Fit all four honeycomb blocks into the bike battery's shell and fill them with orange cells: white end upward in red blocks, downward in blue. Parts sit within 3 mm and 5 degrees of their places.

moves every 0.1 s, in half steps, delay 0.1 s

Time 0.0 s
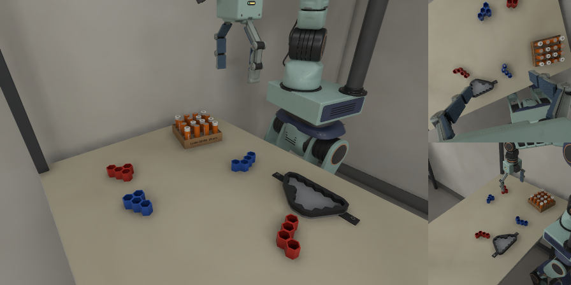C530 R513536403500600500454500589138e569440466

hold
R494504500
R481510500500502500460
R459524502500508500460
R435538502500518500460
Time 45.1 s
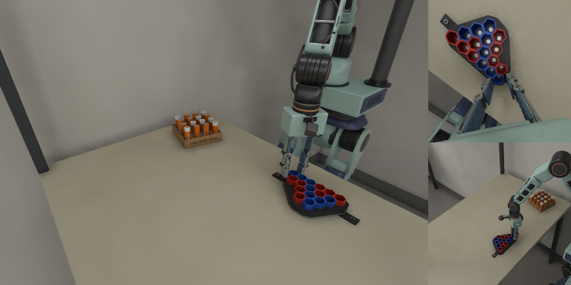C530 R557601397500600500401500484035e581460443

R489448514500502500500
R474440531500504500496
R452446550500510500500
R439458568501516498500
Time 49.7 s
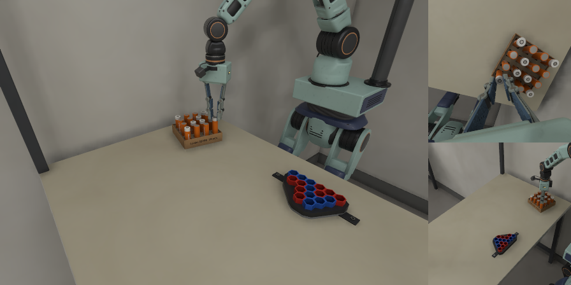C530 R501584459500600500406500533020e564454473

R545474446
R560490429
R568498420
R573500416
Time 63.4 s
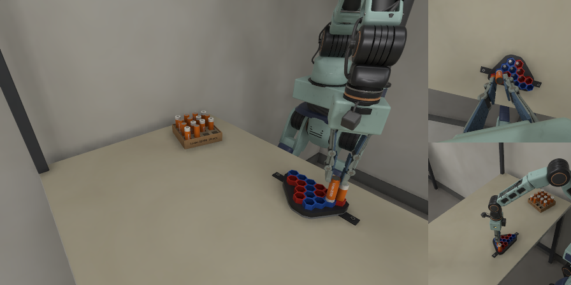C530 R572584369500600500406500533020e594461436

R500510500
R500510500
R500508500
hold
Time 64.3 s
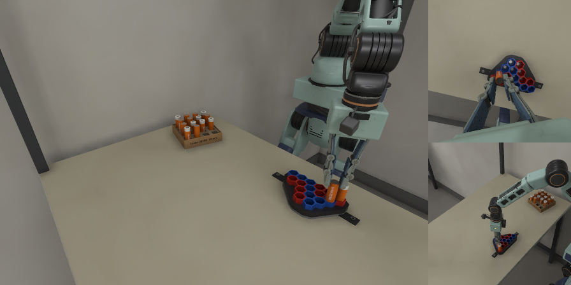C530 R572587369500600500406500533023e594463435

hold
hold
hold
hold
R498484503
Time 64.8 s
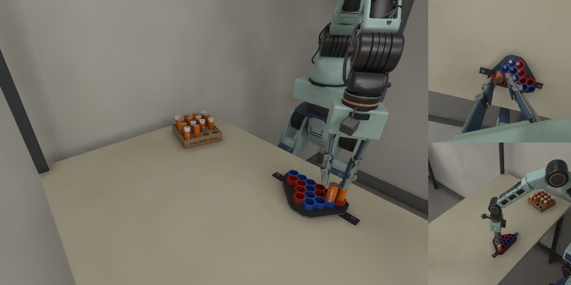C530 R572587369500600500406500533032e594463435

R495470508
R477460530
R456460555
R444470576
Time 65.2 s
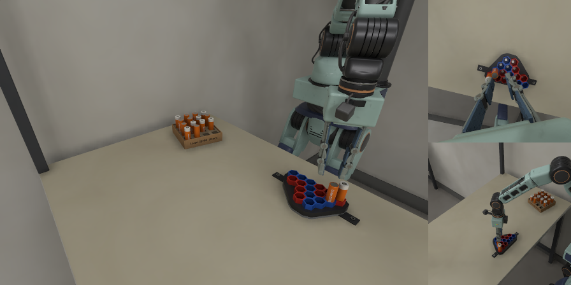C530 R568580373500600500406500533032e593459439

R438480584
R435490586
R436496585
R433498588
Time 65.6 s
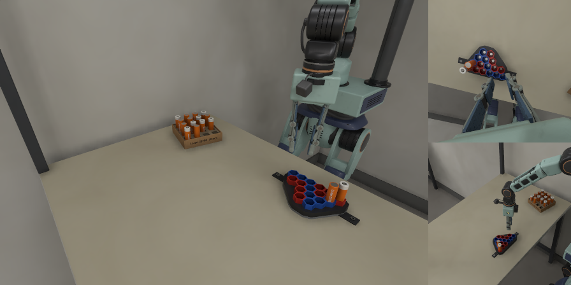C530 R555576392500600500406500533032e590452451

R435498586
R436500588
R436500588
R436498585
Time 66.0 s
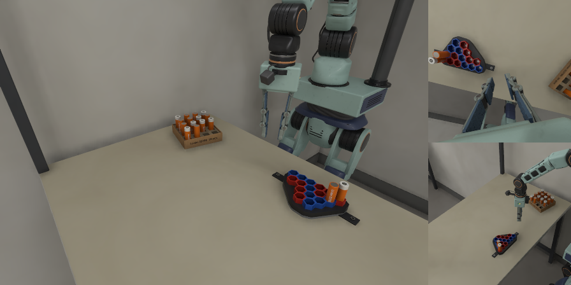C530 R540576411500600499406500533032e585449460

R435498586
R435498586
R435500586
R436500585
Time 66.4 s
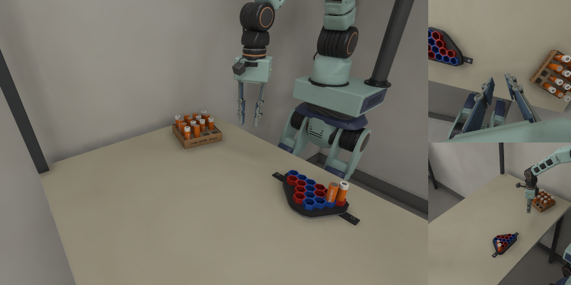C530 R525575430500600499406500533032e581448467

R437500586
R436500588
R435500586
R435506586
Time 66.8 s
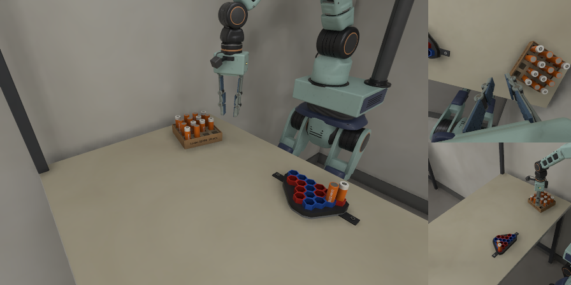C530 R511575449500600499406500533032e575449473

R437516583
R448528569e458522507
R463536548
R480532525
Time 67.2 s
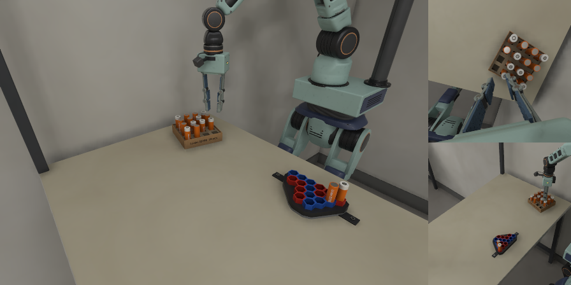C530 R498580465501600499406501533032e565453476

R494524510
R499512502
hold
R500500500
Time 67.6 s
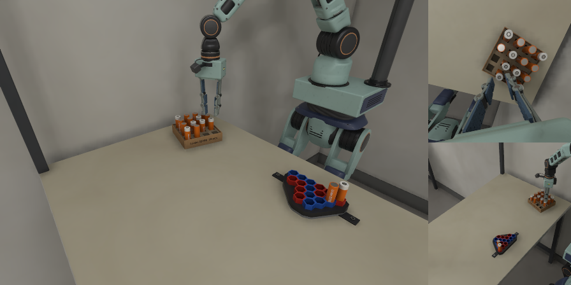C530 R496584467500600500406500533032e561455476

hold
hold
R500514500
R500526500
R500526500
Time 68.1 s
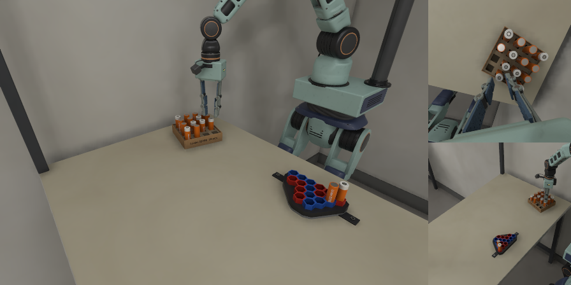C530 R496586468500600500406500533032e560456476

R501518498
R501512498
hold
hold
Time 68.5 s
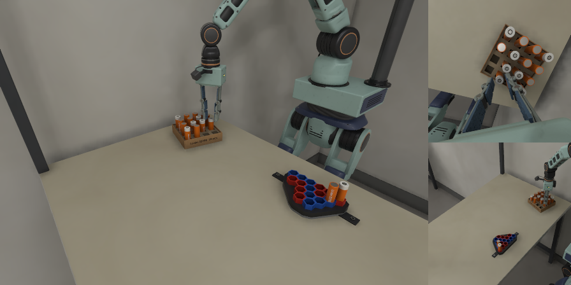C530 R496590467500600500406500533032e558458476

R500500500500500500479
hold
hold
hold
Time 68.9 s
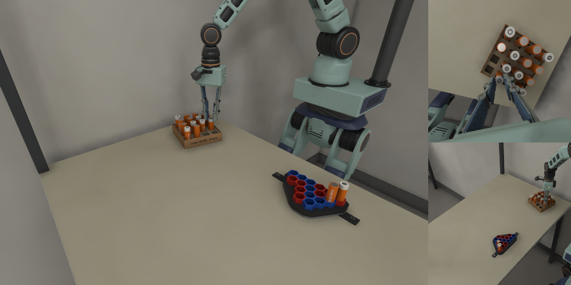C530 R496590467500600500406500533021e558458475

hold
hold
hold
hold
R500484500
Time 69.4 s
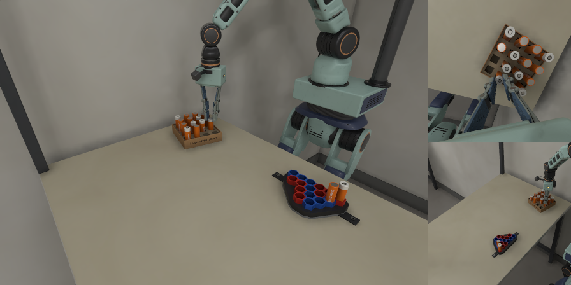C530 R496590467500600500406500533020e558458475

R500468500
R501452498
R508446491
R526456469
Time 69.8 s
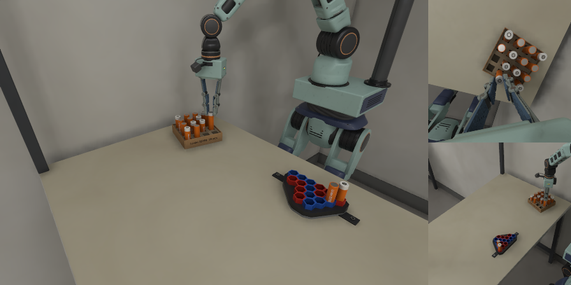C530 R497582467500600500406500533020e562455476

R549474443
R568490417
R578498405
R583500401
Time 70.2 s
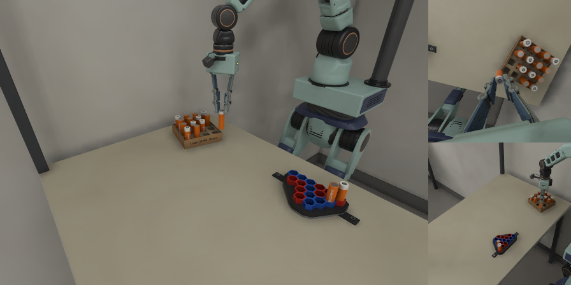C530 R509577453500600500406500533020e571450474

R583500401
R583500401
R581500400
R583500401498500499500
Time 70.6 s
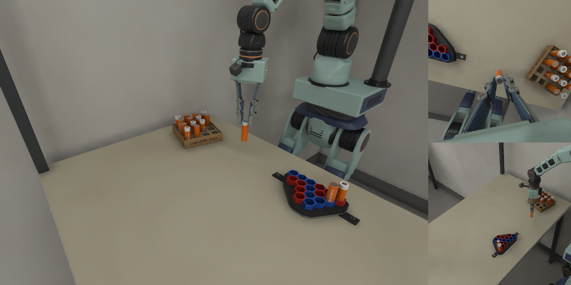C530 R527577431499600501406499533020e580448468

R583500401
R583500401
R580502401
R581502400
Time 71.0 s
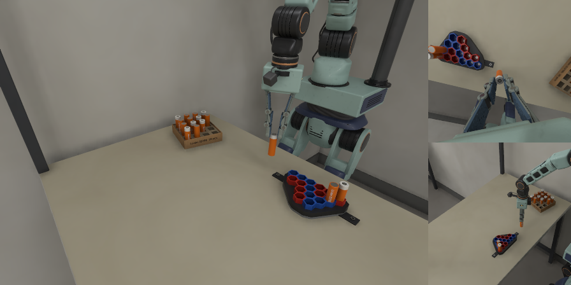C530 R546577409499600501406499533020e586448461

R584500399e530514452
R582502402
R577506407
R565512422
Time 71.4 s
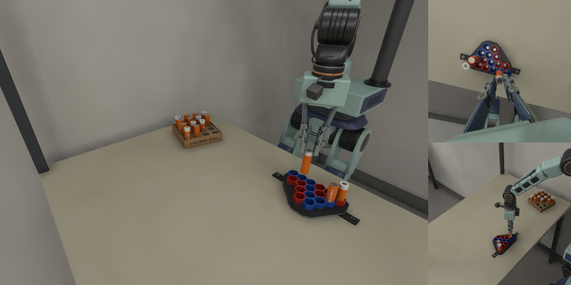C530 R564578387500600501406499533020e592452450

R549514441
R534512460
R520508475
R509504489
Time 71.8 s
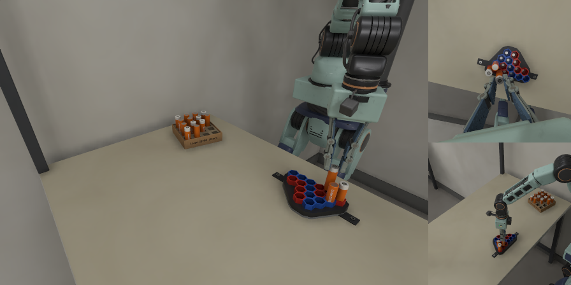C530 R574581376500600500406500533020e595456442

hold
hold
hold
hold
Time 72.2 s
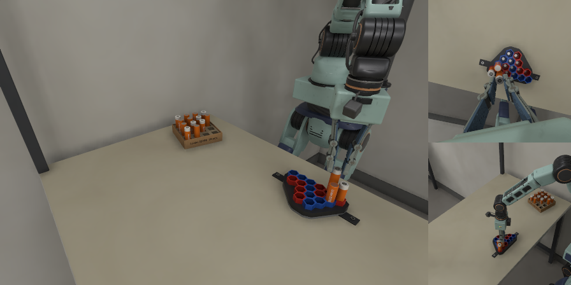C530 R575581375500600500406500533020e596457441

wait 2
R497500501
R497504501
R497506501
R499508502
R500510500
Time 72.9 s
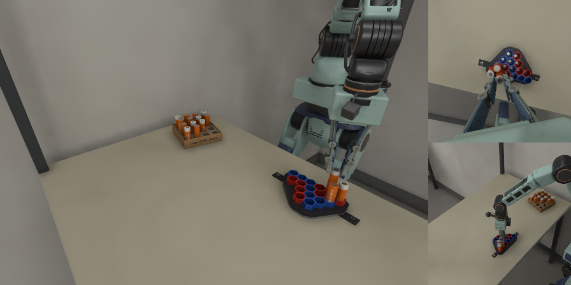C530 R574582375500600500406500533020e595457441

R500510500
R500510500
R500510500
R500510500
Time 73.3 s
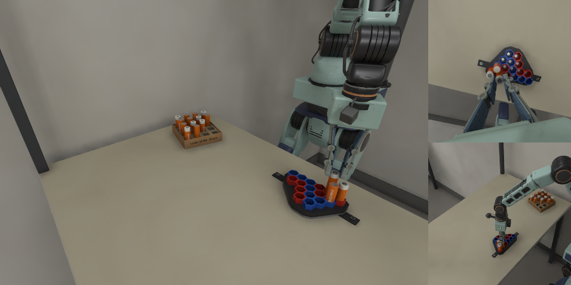C530 R574585375500600500406500533020e595458440

R500510500
R500508500
hold
hold
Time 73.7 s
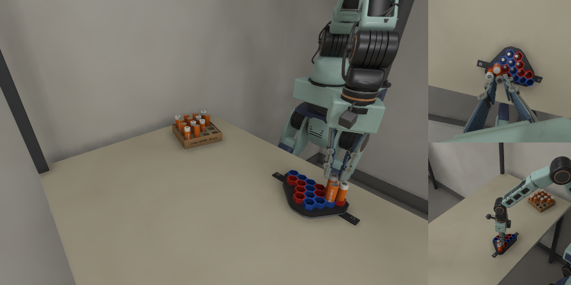C530 R574587375500600500406500533020e595459439

hold
R500500500500500500512
hold
hold
hold
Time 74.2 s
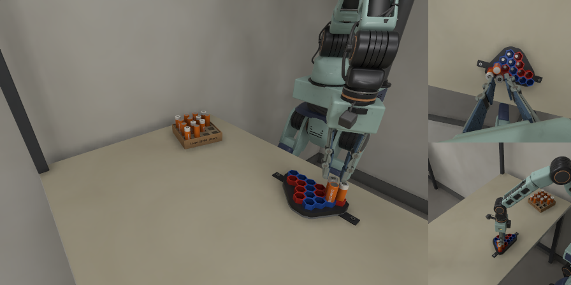C530 R574587375500600500406500533032e595459439

hold
hold
R499486502
R493472507
R474462524
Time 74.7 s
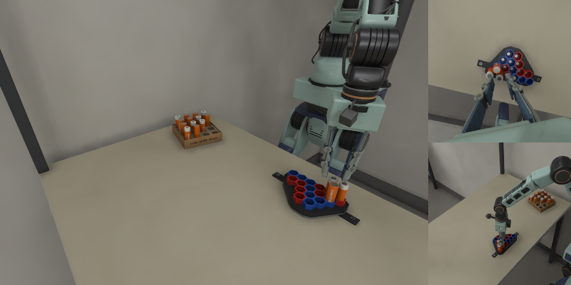C530 R574584375500600500406500533032e595458439

R452460543
R435468556
R425480564
R423492567
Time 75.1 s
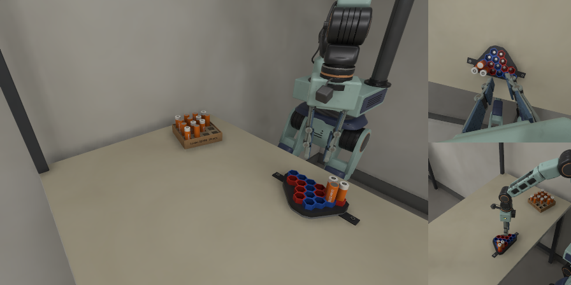C530 R562577385500600500406500533032e592453448

R420496568
R421498566
R420498568
R419498570
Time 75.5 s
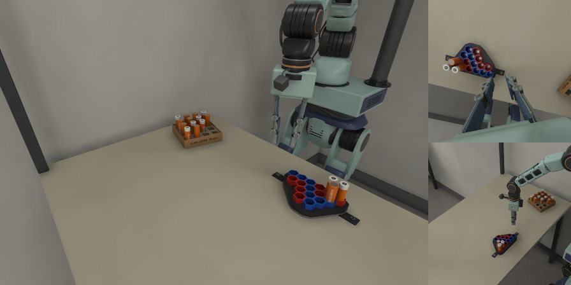C530 R545576400500600499406500533032e586451455

R422498569
R422500569
R423500567
R422500569
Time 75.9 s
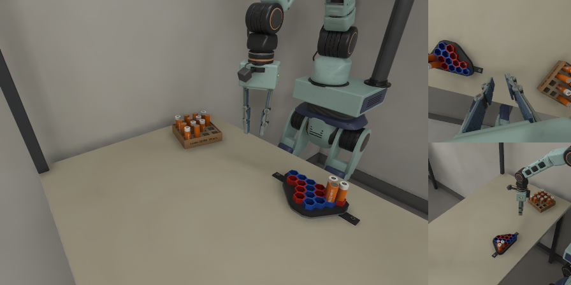C530 R527576415500600500406500533032e580451460

R420498568
R420498568
R422498569
R422500569
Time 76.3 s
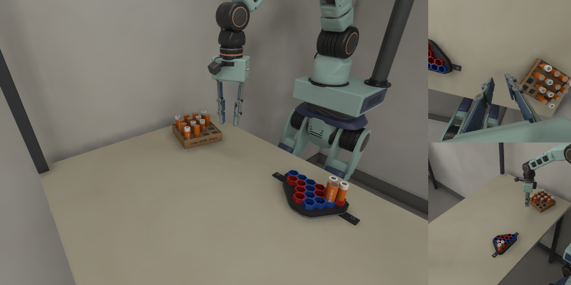C530 R509575430500600500406501533032e572452465

R423502567
R421510566
R426518562
R442528551e460528503
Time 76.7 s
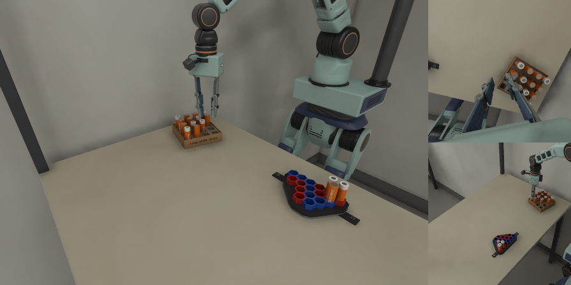C530 R492577445501600499406501533032e562457469

R459534536
R476532520
R490524508
R500512500
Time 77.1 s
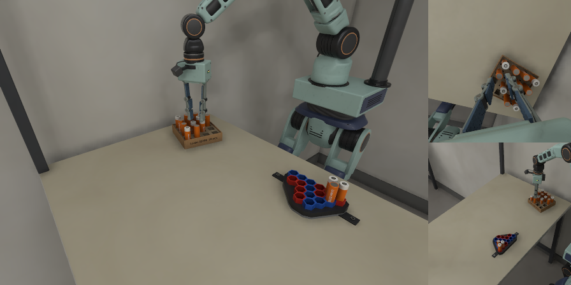C530 R484584452501600499406501533032e554463470

hold
hold
hold
hold
R501514498
